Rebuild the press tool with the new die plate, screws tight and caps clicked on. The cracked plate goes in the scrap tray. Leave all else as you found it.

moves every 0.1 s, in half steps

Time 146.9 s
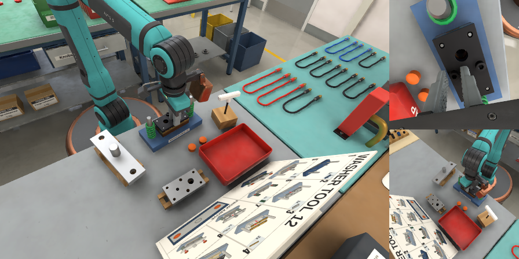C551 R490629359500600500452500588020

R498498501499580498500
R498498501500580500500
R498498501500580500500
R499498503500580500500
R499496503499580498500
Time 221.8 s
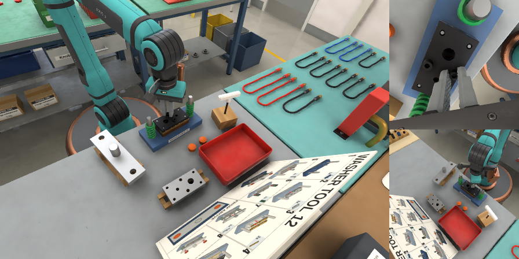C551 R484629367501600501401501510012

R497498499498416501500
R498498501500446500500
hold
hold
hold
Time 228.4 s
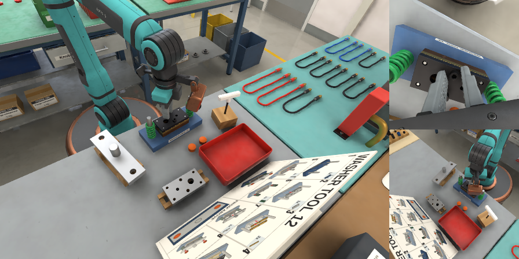C551 R484629367501600499531500595021

R499498503500580500500
R498498501500580500500
R498498501500580500500
R498498501500580500500
R499498503500580500500
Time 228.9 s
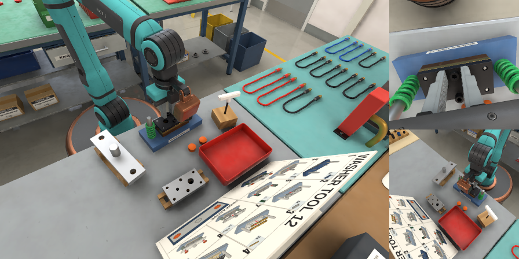C551 R484629367500600500578500562021

R499498503498580501500
R499498503498572501500
R498498501500548500500
R500498500500524500500
hold
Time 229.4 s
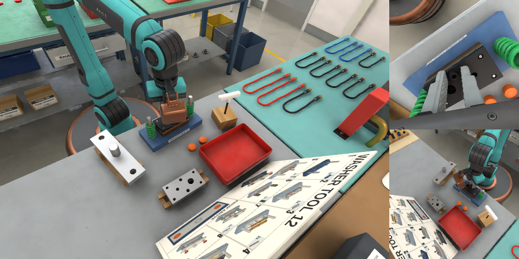C551 R484629367500600499596500528021

hold
R498498501
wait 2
R498498501500500500496
hold
R498498501500500500496
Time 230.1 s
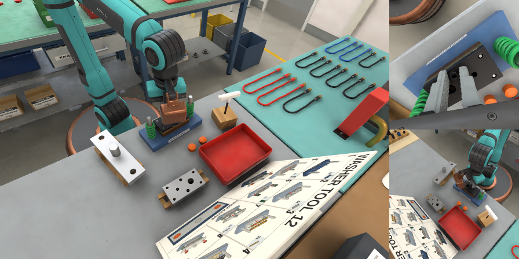C551 R484629366500600499596500528017

hold
R498498501500500500497
hold
R498498501500500500497
R498498501500500500497
R498498501500500500497
hold
hold
hold
R498498501500500500497
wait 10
R498498501500490500500
R498498501500460500500
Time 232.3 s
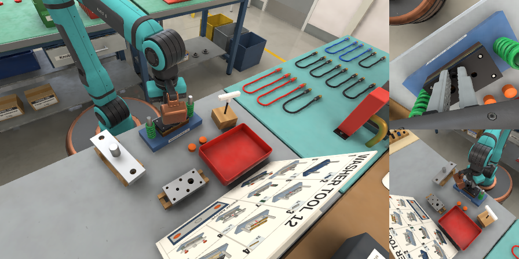C551 R484629366500600500595500530012

R498498501500428500500
R498498501499406498500
R498498501499398498500
R499498503499396498500
R499498503500396500500
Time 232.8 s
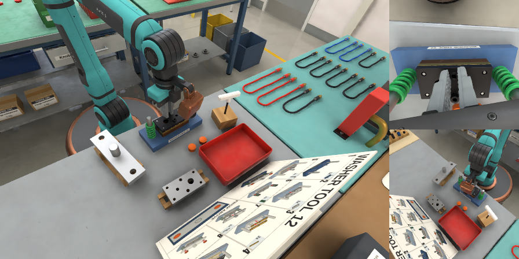C551 R484629367501600499556500583012

R499498503500398500500
R498498501500398500500
R498498501500398500500
R498498501500396500500
R498498501500396500500
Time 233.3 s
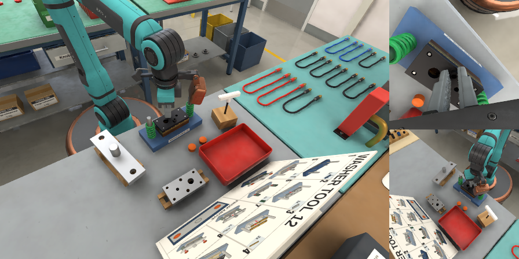C551 R484629367501600500485500599012

R498498501500396500500
R498498501500398500500
R498498501500398500500
R498498501500398500500
R498498501500396500500
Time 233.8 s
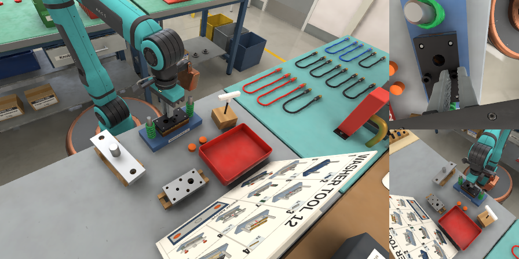C551 R484629367501600500422501562012

R498498501500396500500
R498498501500396500500
R498498501500398500500
R498498501498398501500
R498498501498408501500
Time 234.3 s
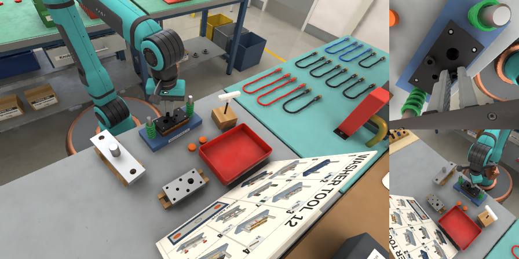C551 R484629367501600501400501492012

R498498501498436501500
R498498501500468500500
hold
hold
hold
R498498501500500500500
hold
R498496501
hold
R498494501
R498498501
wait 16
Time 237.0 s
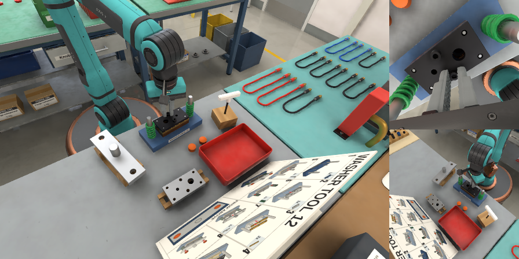C551 R484629367500600501404501472012

R498498501500500500509
hold
hold
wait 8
R498498501500506500500
R499498503500528500500
